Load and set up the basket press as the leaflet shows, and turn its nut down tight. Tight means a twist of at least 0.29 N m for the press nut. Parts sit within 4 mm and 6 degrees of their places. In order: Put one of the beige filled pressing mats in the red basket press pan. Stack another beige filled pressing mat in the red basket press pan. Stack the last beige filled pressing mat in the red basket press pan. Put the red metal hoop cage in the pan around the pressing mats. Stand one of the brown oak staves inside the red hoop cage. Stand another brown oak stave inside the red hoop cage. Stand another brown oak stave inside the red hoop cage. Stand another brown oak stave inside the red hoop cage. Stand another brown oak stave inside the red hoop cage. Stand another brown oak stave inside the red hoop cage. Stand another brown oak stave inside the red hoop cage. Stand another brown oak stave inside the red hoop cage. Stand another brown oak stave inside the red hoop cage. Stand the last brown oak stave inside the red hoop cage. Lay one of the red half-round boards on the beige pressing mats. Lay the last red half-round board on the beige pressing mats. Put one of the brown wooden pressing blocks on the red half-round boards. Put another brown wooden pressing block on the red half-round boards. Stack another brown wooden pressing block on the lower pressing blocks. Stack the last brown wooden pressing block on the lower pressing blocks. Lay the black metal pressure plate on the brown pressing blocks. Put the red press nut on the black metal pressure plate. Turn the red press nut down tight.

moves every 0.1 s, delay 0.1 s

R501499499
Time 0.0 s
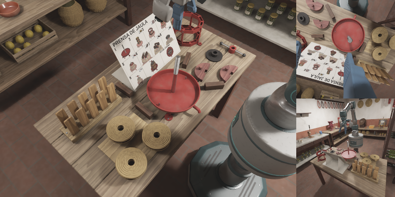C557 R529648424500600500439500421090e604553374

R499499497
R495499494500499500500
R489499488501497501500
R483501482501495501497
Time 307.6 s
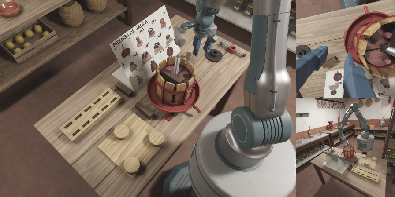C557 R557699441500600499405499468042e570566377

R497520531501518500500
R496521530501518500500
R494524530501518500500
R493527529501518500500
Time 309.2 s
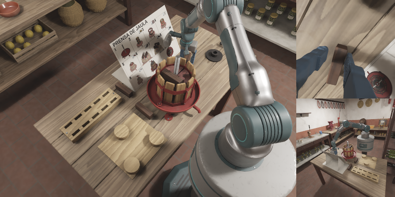C557 R551753477500600499406500534042e563617414

hold
hold
R500498498501500500460
R500499498501500500460
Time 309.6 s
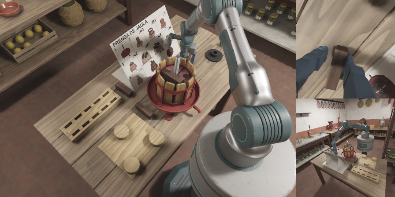C557 R551755477500600500406500534042e563619415

R500499499500500500460
R500498499500500500468
hold
hold
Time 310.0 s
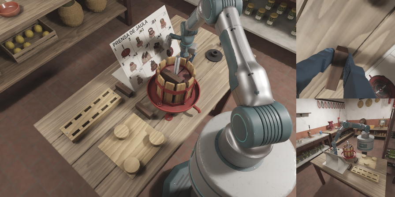C557 R551755476500600500406500534027e563619415

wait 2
R500494500
R500489500
R500483499500501500500
R501478498500502500500
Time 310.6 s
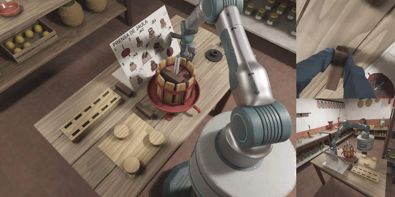C557 R551753477500600500406500534027e563617414

R501472499500505500500
R500468499500509500500
R499468499500513500500
R499470499500516500500
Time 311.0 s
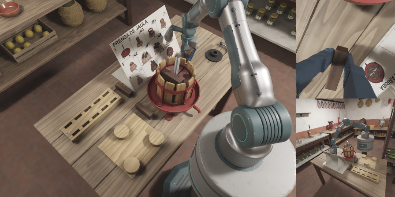C557 R551741477500600500410500544027e564609411

R499472499500517500500
R499473499500518500500
R500474498499518500500
R500474498500518500500
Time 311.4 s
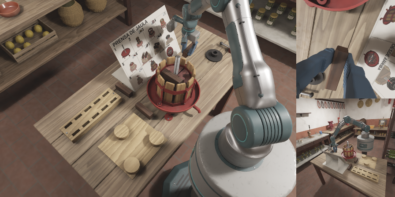C557 R551730477500600500424499566027e564602408

R500476498500518500500
R499477498500518500500
R499478498500517500500
R498479497500517500500
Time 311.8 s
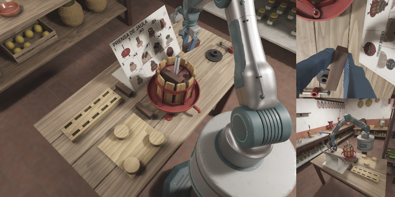C557 R551721477499600500445500583027e565596404

R498480496500518500500
R498481495500518499500
R498480495500518499500
R498480494500518500500
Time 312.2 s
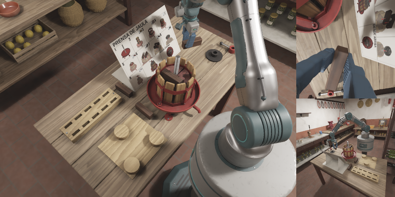C557 R550713475500600500469500595027e565591401

R498480494500518500500
R497481493500517500500
R496480493500517500500
R496480492500518500500
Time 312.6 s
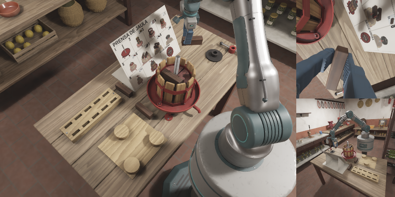C557 R549705473500600500495499600027e565586397

R496481490499518500500
R496482489499518500500
R495482487500518500500
R494483484500518500500
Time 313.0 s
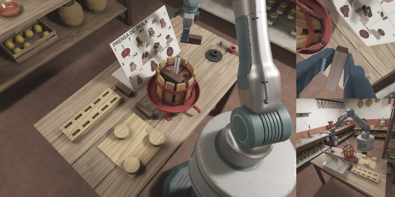C557 R547698470500600500522500598027e565581393

R493485481500517500500
R492487480500517500500
R491489476500518500500
R490491473499518500500
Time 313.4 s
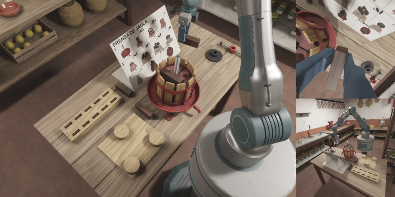C557 R544692462500600501547500588027e564574386

R488494467499516500500
R487498462499513500500
R487502460500508500500
R487504462
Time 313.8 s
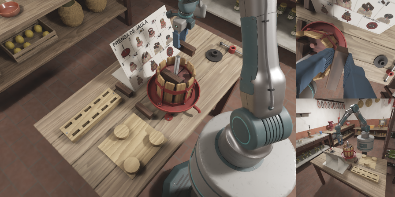C557 R538691448500600500565500576027e563568378

R490505467
R493506473
R496505480
R497503487
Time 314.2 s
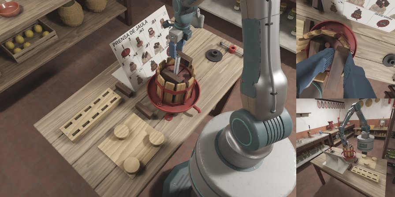C557 R535694435500600501566500575027e561564371

R498500493
hold
hold
R501499498
hold
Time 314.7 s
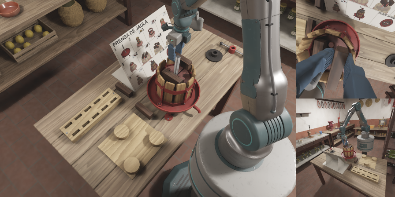C557 R534695433500600500566500575027e560564370

R501501497
R501504496
R500507496
R500510496
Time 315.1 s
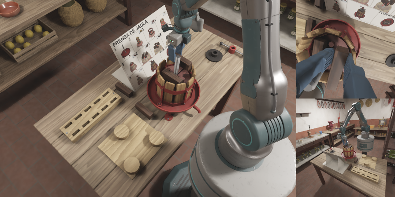C557 R534696432500600500566500575027e560564370

R500511497
R501511497
R500511498
R500511498
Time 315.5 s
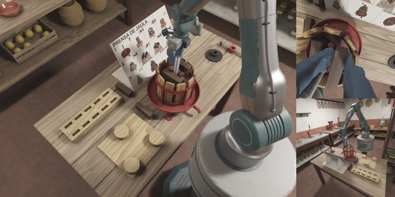C557 R534701432500600500566500575027e559566373

R500510499
R500509499
R500508498
R500507498
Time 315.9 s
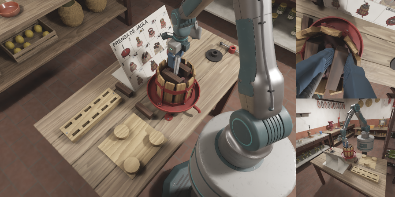C557 R534706432500600500566500575027e558568376

R500505498
R500502499
R501501499
R501501499
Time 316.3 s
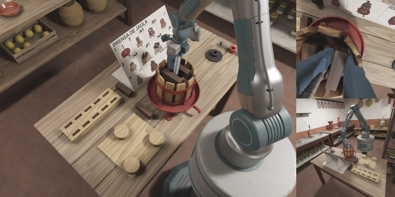C557 R534709431500600499566501575027e557569377

hold
hold
R501499498
R501499498501500500515
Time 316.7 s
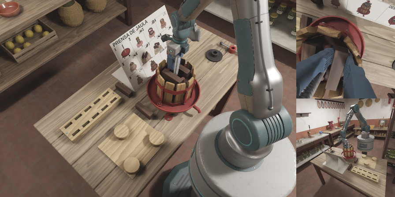C557 R534709432500600499566501575027e557569378

R501499498501500500504
hold
hold
R500499498501499501500
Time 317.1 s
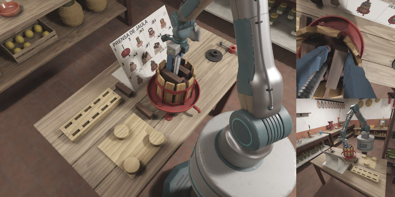C557 R534709432501600499566500575036e557569378

hold
R501499498
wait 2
R501495499
R502491499
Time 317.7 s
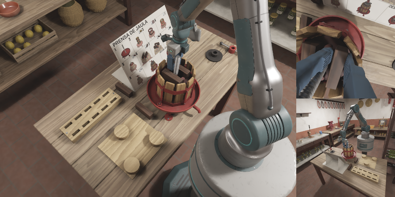C557 R534709431501600499566501575031e557569378

R501488500
R500488500
R499487499
R499485499
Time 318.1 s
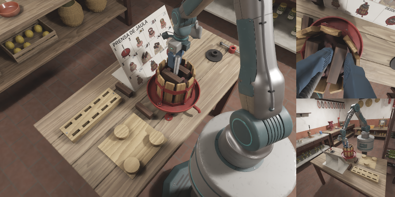C557 R535705432500600500566500575031e558567375

R496480503
R490478507
R476480507
R462485504500500500506
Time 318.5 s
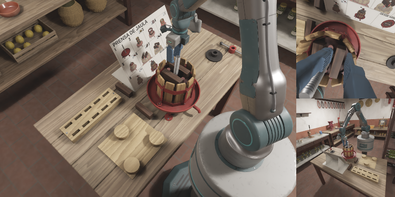C557 R531697434500600500566500575031e559565372

R453490497
R451495491501500501500
R452500486501499502500
R454504484501499502500
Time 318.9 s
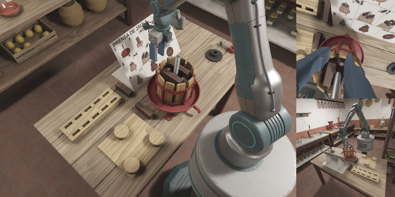C557 R512694432500600501566500575037e551567371

R456510483501499503500
R458518483501499503500
R461526485501499503500
R464532488501499503500
